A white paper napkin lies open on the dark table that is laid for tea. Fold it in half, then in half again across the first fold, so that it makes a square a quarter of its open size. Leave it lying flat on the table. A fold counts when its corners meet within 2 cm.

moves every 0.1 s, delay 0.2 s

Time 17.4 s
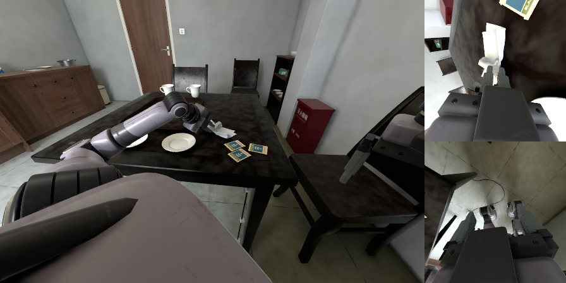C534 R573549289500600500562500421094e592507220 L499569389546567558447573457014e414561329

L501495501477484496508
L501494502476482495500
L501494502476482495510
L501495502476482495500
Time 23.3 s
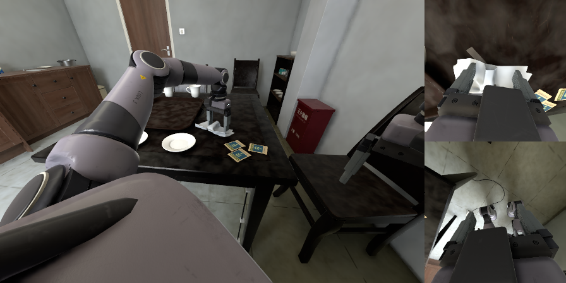C534 R573549289500600500562500421094e592507220 L508576401500600500576500436084e462510346

L500493500
L499486498
L496479492
L492480488
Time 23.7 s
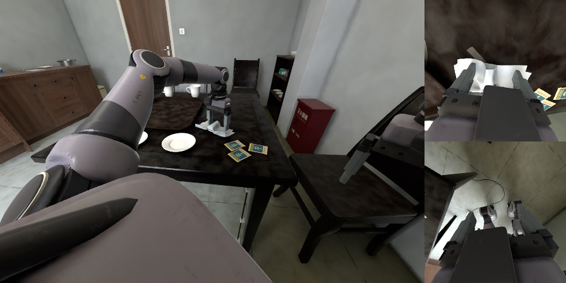C534 R573549288500600500562500421094e592507220 L508574401500600500576500435084e463510346

L494487492
hold
hold
hold
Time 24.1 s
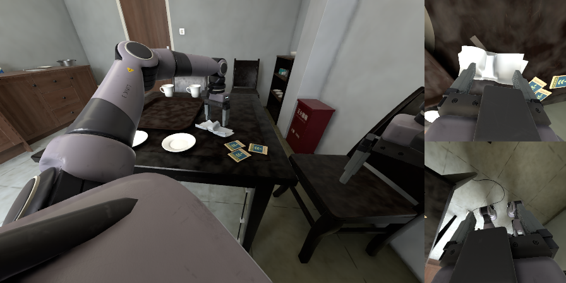C534 R573549289500600500562500421094e592507220 L506567398500600500576500435084e458506344

L504498497499513500487
L508497494498526500475
L510496493498532500500
L510496493498531500462
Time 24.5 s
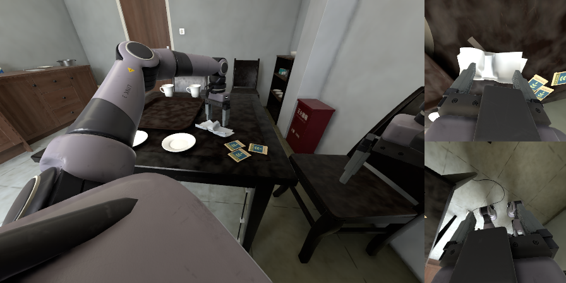C534 R573549288500600500562500421094e592507220 L507567397500600499568499427084e458506344

L511496493499531500500
L510498493499531500490
L511499493498531500500
L511499494498531500492
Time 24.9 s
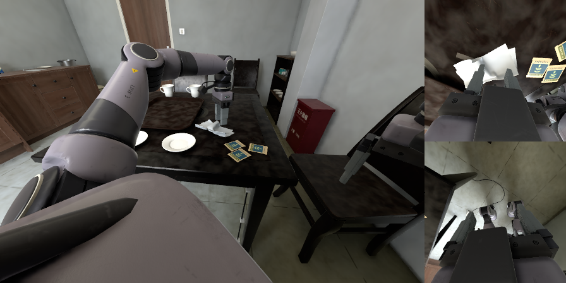C534 R573549288500600500562500421094e592507220 L512565394499600497529497404036e461507344

L512499493498532500500
L512500493498531500493
L512502493498531500500
L511503493499531499493
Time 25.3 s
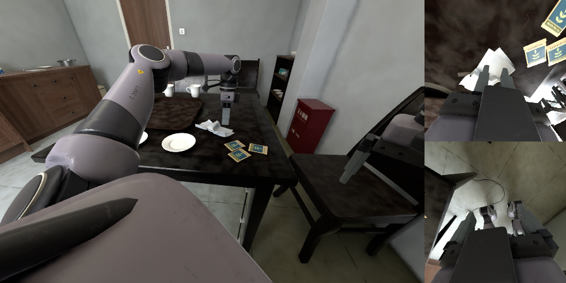C534 R573549288500600500562500421094e592507220 L516565391496600494484494402021e465507345

L510503494499531499500
L509505495499530500500
L509510495498527500500
L508514496499522500500
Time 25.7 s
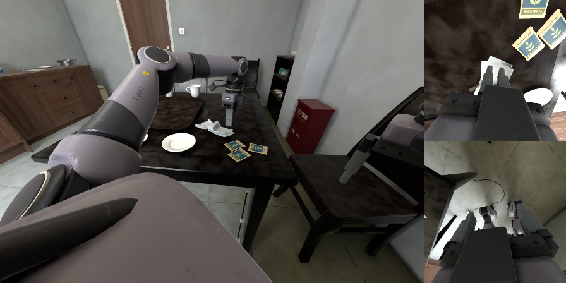C534 R573549289500600500562500421094e592507220 L521566389494600494443492418014e468508345

L505511498499513500500
L502504499500505500500
L500501500
hold
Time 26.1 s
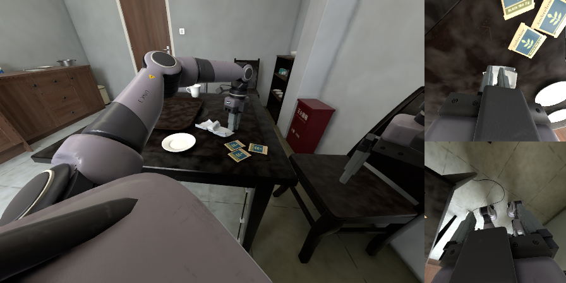C534 R573549288500600500562500421094e592507220 L523571387492600494424490436014e471511345

hold
L500502500500501499500
L501504499500502499500
L502505499500502500500
L503506500500502500500
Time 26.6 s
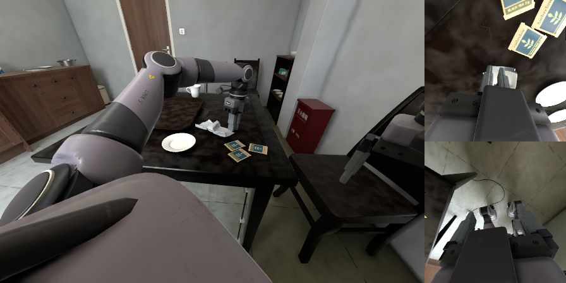C534 R573549289500600500562500421094e592507220 L523571387493600495423491437014e471511345

L502506500500502499500
L501506500
L500505500500501500500
L500506500
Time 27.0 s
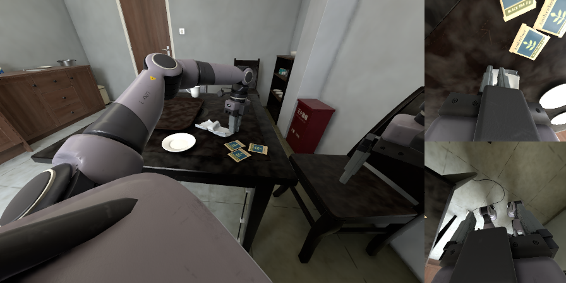C534 R573549288500600500562500421094e592507220 L524573387493600495421491439014e471512346

L500506500
L500506500
L500506500
L500500500
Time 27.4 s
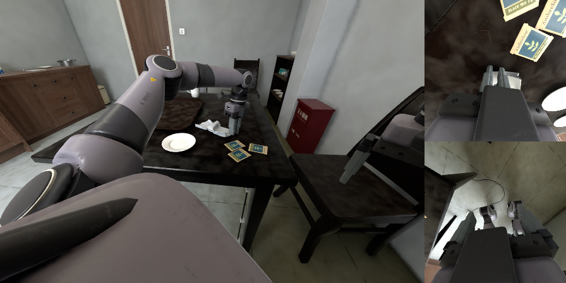C534 R573549288500600500562500421094e592507220 L524576387493600495420491440014e471513346

hold
hold
hold
hold
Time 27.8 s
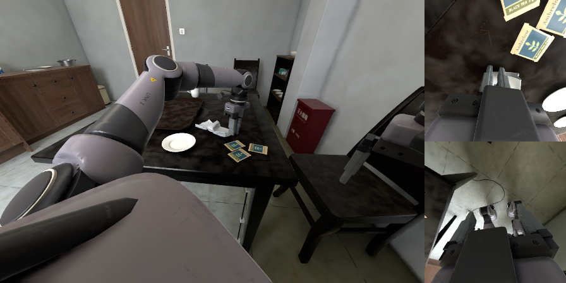C534 R573550288500600500562500421094e592507220 L524576387493600495421492440014e471513346

hold
L499500499501500499509
L499500499501500498522
L497500498501500498500
L497501498501500498527
L497501498502500498500
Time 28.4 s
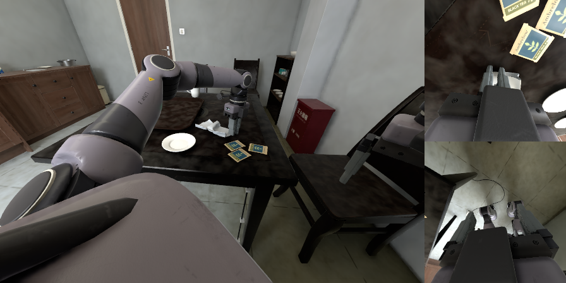C534 R573549289500600500562500421094e592507220 L524576387495600496420493440022e469512346

L497501498501500499513
L496501497500500499500
L497501498500500499512
L497501498
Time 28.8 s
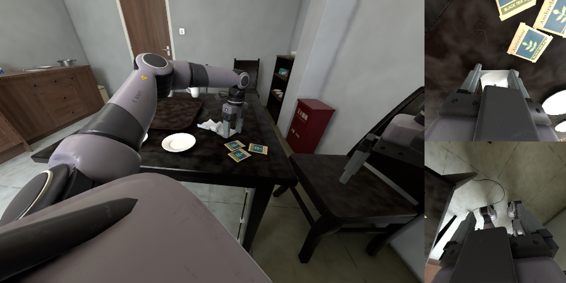C534 R573549289500600500562500421094e592507220 L523576386497600498420496440062e465512346

L497501498
L498502498501500499500
L499502499502500498500
hold
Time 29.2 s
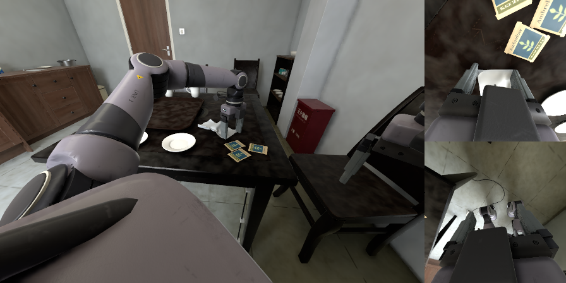C534 R573549289500600500562500421094e592507220 L522576385498600498420498440074e463511346

hold
L500502500
hold
L500500500
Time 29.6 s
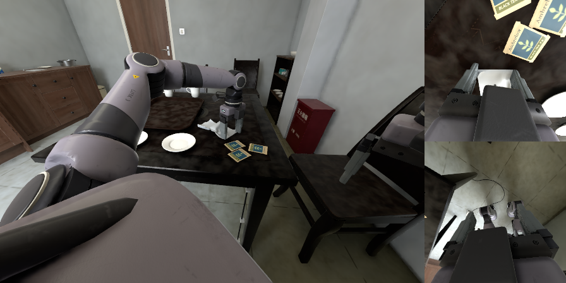C534 R573549289500600500562500421094e592507220 L522576385500600500420500440074e461511346

L500492500
L499482501500500500496
L497476503500499500500
L493477507500497500486
L485485516500494500500
